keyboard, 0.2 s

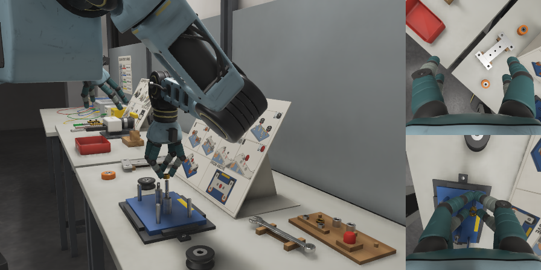R -103 266 895, -8 99 12, 84 0 54, 0, tips 19 -5 131, 19 6 132, -19 13 131, -19 -15 131. L -324 124 1202, 18 88 44, 93 0 -38, 112, tips 19 66 131, 19 -66 131, -19 -66 131, -19 66 131. Base. Camera 353, 0 19 98, 100 0 0

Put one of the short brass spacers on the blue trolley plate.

R> f4 w1
